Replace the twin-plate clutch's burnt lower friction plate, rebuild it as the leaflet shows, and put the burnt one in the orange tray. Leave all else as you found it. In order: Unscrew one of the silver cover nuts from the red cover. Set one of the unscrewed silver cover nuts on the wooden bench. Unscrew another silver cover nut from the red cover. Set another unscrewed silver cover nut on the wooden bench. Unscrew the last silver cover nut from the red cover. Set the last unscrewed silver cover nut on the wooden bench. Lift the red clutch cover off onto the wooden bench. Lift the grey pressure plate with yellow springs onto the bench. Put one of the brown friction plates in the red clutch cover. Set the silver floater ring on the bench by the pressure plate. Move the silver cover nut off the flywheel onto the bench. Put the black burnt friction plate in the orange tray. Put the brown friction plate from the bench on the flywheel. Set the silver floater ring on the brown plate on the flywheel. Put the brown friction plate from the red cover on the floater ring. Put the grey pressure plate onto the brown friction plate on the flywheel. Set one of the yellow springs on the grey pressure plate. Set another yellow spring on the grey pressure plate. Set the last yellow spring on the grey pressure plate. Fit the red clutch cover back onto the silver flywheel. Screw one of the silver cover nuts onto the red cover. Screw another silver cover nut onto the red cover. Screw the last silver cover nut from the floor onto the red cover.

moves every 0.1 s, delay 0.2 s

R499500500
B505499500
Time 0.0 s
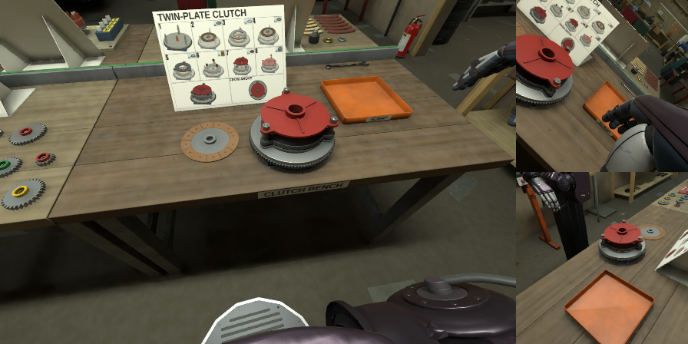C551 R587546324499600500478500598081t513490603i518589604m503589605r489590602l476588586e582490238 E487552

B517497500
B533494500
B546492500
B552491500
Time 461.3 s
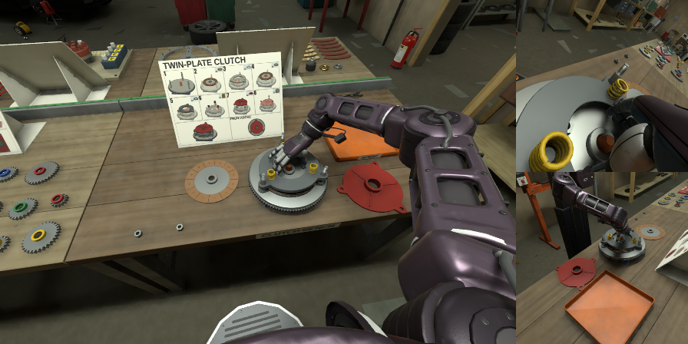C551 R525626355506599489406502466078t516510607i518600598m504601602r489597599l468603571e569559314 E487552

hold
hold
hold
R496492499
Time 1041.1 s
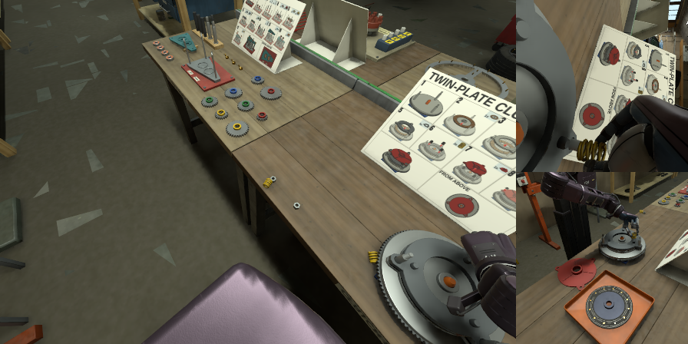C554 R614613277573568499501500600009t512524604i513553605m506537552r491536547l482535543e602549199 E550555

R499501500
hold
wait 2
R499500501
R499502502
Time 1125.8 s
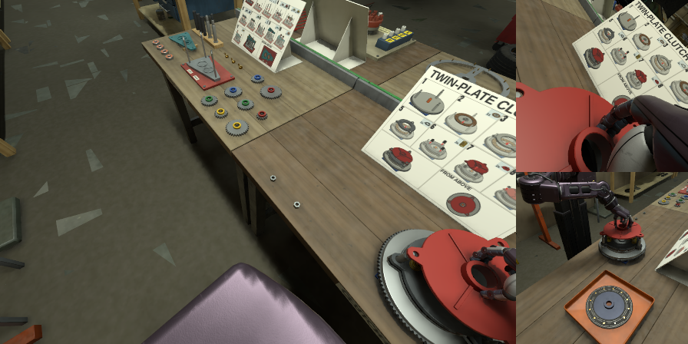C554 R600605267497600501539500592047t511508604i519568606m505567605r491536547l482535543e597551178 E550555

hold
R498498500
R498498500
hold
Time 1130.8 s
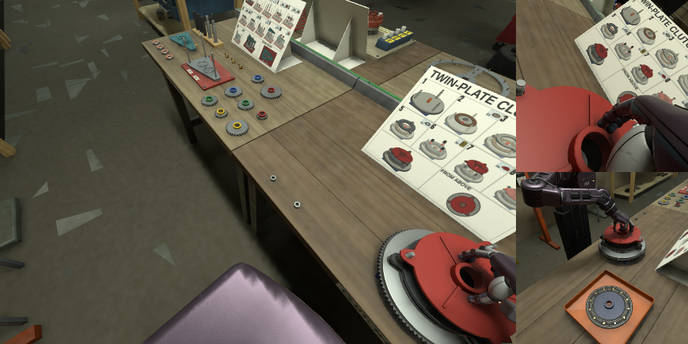C554 R600611267496600502540500592067t513500604i520578606m505580605r492534554l482533548e597554179 E550555

R495482504r500500501l501500501
R496487503
R498495502
hold
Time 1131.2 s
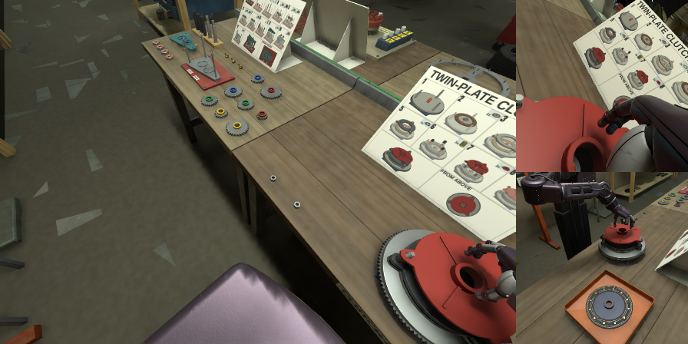C554 R599605268498600500540501592066t513500604i520578606m505578605r492534555l482533550e598551180 E550555

hold
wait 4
R500500501
hold
hold
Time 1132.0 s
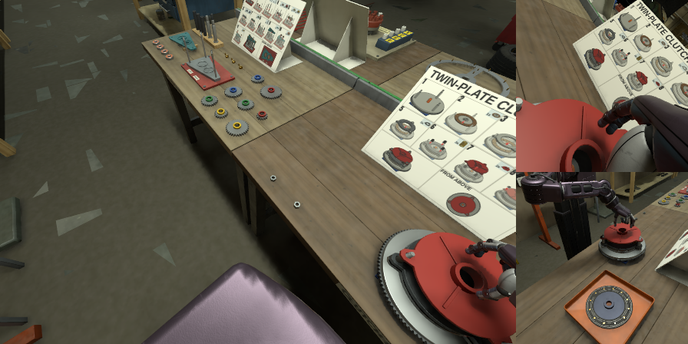C554 R599605268498600500540501592066t513500604i520578606m505578605r492534555l482533550e598551180 E550555

hold
R492493505t500513500i500490499m500488500
R484487511e504492511
R478488517500499500500t500512500i500489500m500488500
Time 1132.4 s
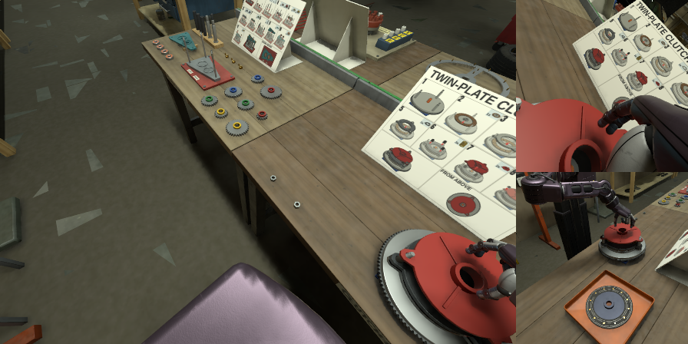C554 R598604269498600500540501592061t513502605i520576606m505575605r492534555l482533550e598551181 E550555

R475493520500497500500t500510500i500493500m500495500
R473498521500496500500t500503500m500495500
R470500521500496500500t500503500i500495500m500496500
R470500522500495500500t500500499i500499500m500499500
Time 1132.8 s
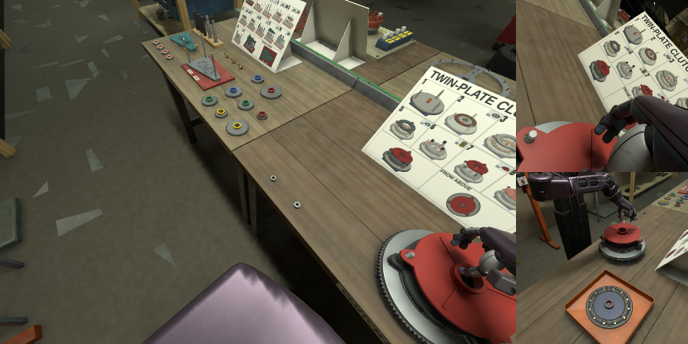C554 R589601276498600500537501593036t513516605i520564605m505564605r492534555l482533550e601550190 E550555

R470500524500494500500t500506499i500497500m500498499r500500499
R470500525500493500500t500502500i500499500m500499500r500499500
R469501524500492500500t500506500i500497500m500497500r500500499l500500499
R468501523500492500500t500500501i500499500m500500501r500500501l500499500e499500533
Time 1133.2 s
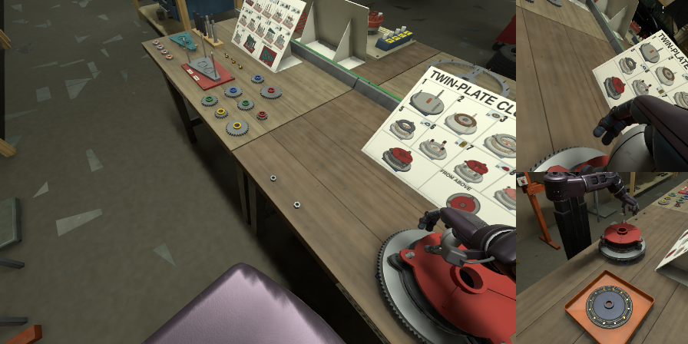C554 R577601286498600499529501596029t513519604i520561605m505561605r492534555l482533550e602551204 E550555

R468502523500492500500t500506499i500496499m500497499r500500499l500500499e497501534
R468504522501491500500t500497500i501500500m500501500r500500501l500500501e495503533
R468508521501491500500i500501500e494506531
R468510521500491500500m500501501
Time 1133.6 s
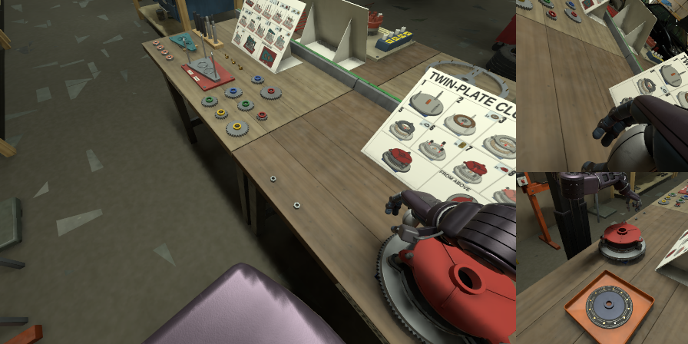C554 R566602294498600499519501598024t513522604i520558605m505559605r492534555l482533549e602552215 E550555

R468512520500491500500
R470515519500492500500
R470516519501492500500
R470516520501493500500
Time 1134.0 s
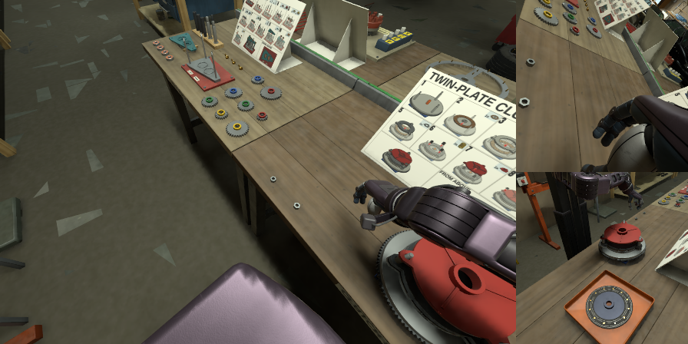C554 R554607303498600499507501600029t513518604i520560605m505560605r492534556l482533550e599555228 E550555

R469517519500494500500
R469516519500495500500e483511529
R470515517500496500500
R473515516501497500500
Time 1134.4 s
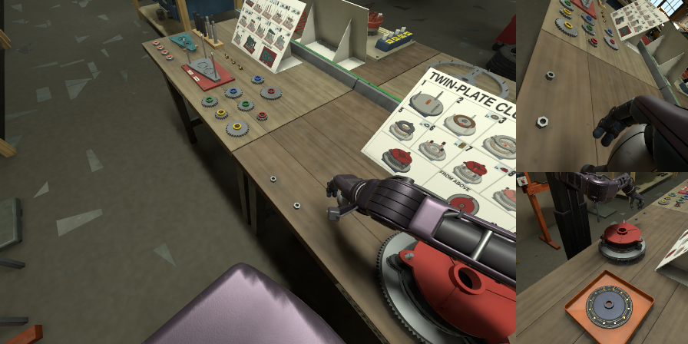C554 R540615312498600499496501600029t513518604i520560605m505560606r492534556l482533550e591562243 E550555

R475518514501498500500
R479520511
R483521508500499500500
R487521506
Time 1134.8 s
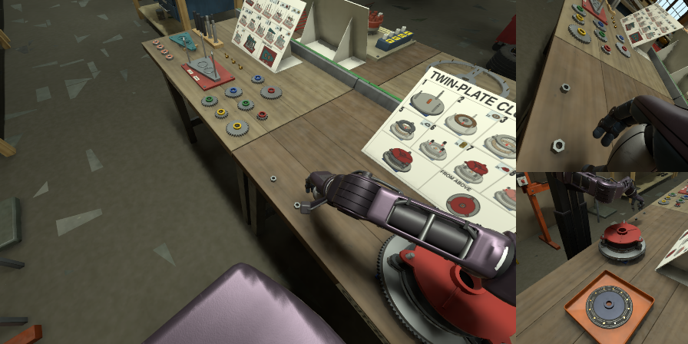C554 R531621317498600499493501600029t513518604i520560605m505560606r492534556l482533550e586566250 E550555

R490519505
R493516503
R495513502
R497508501
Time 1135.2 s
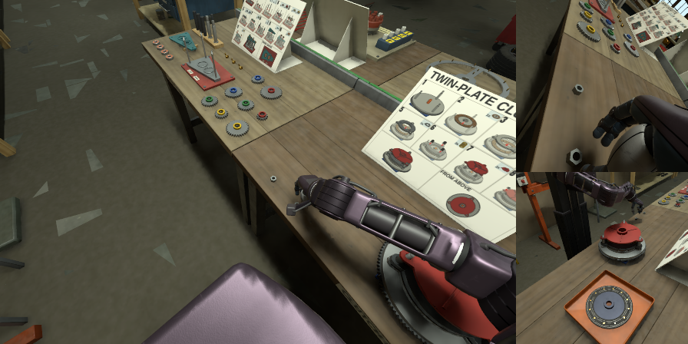C554 R526630320498600499492501600029t513518604i520560605m505560606r492534556l482533550e580574253 E550555

hold
hold
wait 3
R500500499
hold
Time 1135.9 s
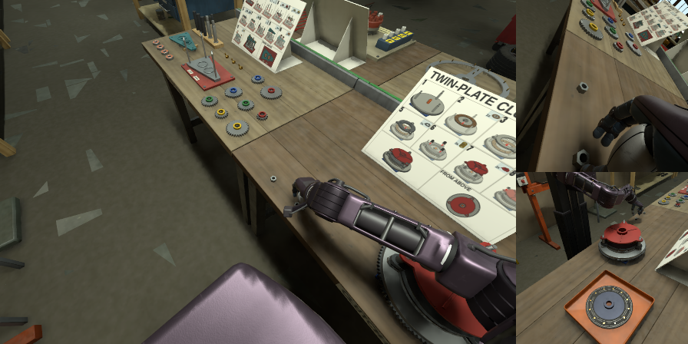C554 R526632320498600499492501600029t513518604i520560605m505560606r492534556l482533550e579575254 E550555

hold
hold
R499502500
R499504501e500499501
R499506501
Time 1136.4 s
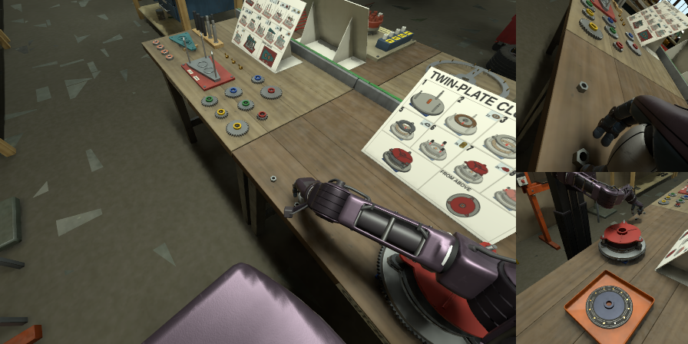C554 R526632320498600499492501600029t513518604i520560605m505560606r492534556l482533550e579575253 E550555

R500507501
R499509501
R499511501
R499511501
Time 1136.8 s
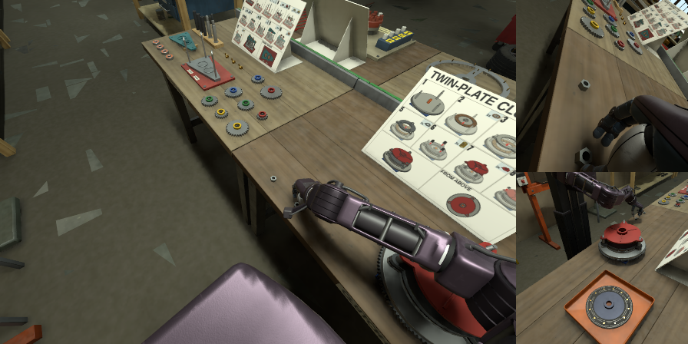C554 R526634320498600499492501600029t513518604i520560605m505560606r492534556l482533550e579576254 E550555

R499509501500499500500
R499507500
R499505500
hold
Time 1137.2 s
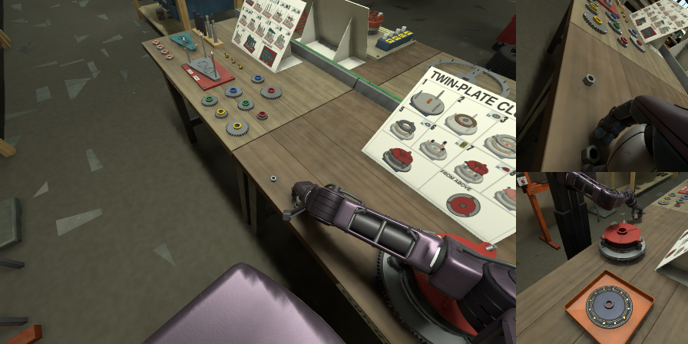C554 R526638321498600499492501600029t513518604i520560605m505560606r492534556l482533550e578578253 E550555

hold
hold
Rt500510500i500490500m500494499
hold
Rt500505500i500496500m500495500
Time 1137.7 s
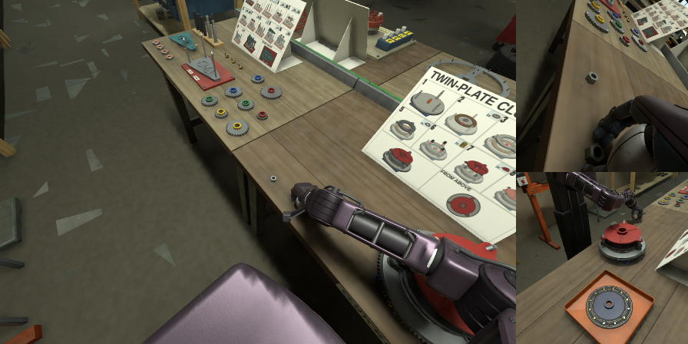C554 R526640321498600499492501600029t513518604i520560605m505560606r492534556l482533550e577579253 E550555

Rt500504500i500497500m500496500
Rt500498500i500499500m500496500
Rt500503499i500498499m500500499r500500499
Rt501508498i499497499m500499499r500500497l500500498
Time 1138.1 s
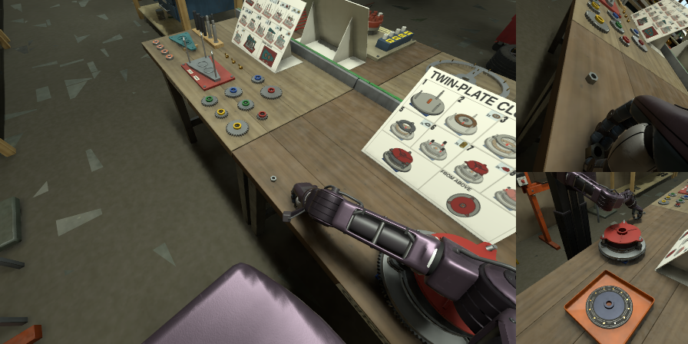C554 R526639321498600499492501600015t513526605i520553605m505553605r492534556l482533550e577579253 E550555

hold
Rt500508498i499496499m500497499l501500498
Ri500496499m500496499r500500498l501500498
Ri500495499m500495499r500500498
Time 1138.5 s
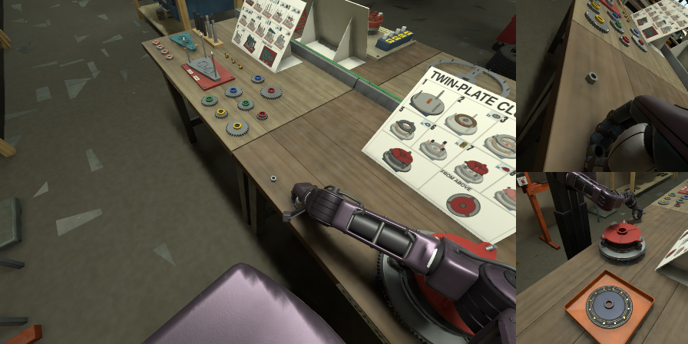C554 R526639321498600499492501600012t513528604i520551605m505553605r492534554l482533549e577579253 E550555

Rt500507498r500500498l500500498
Rm500495498r500500498l500500498
Rr500500498
hold
R499499500t500508498r500501498l500501498
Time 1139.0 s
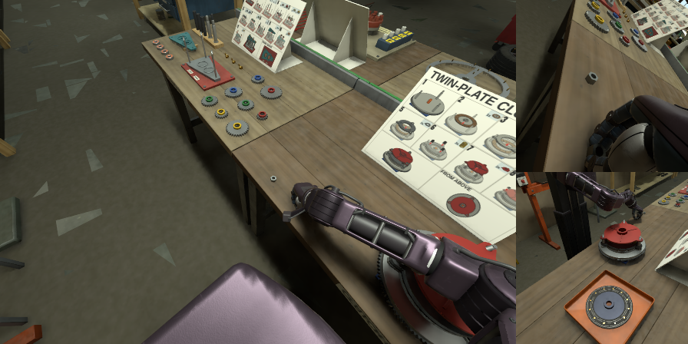C554 R526639321498600499492501600011t513528604i520550605m505553605r492534550l482533546e577579253 E550555

R500496500
R500492500
R500489499
R500487499r500501499l500501499
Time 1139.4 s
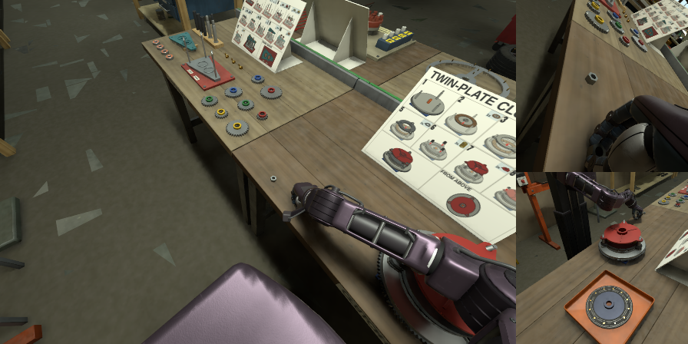C554 R526639321498600499492501600011t513528604i520550605m505552605r492534549l482534544e578579253 E550555

R501485499
R501485499
R500490499
hold
